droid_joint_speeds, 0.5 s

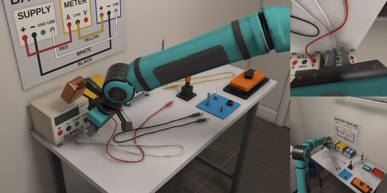R joints -14 8 109 -12 36 24, 787 150 53, 47 -1 -88, 4 100 1, 16. Camera 320 771 658, 36 -77 -53, -90 -43 1

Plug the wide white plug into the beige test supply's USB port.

[0.06, 0.08, -0.10, -0.16, 0.10, 0.36, 1.00]
